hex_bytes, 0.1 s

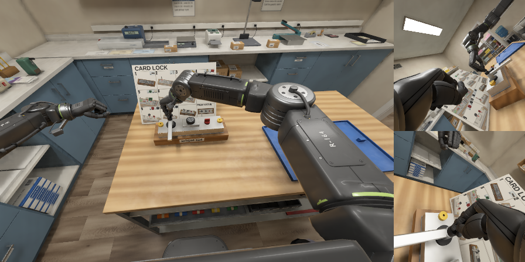R -123 409 460, 0 100 -1, -82 1 58, 0, tips 12 45 101, 19 39 104, 4 33 100, -9 36 48, -18 35 43. L -364 380 435, 59 73 34, -67 68 -30, 0, tips 29 -54 85, 17 -35 54, 4 -34 54, -8 -32 49, -19 -32 46. Base. Head -5 48. Camera 551, 0 74 67, 100 0 0

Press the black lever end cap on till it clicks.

804800808800800800FFF800800800800800800800800800800800800800800800800800800800800800FFF800800800800800800800800800800800800800800800800800800800800
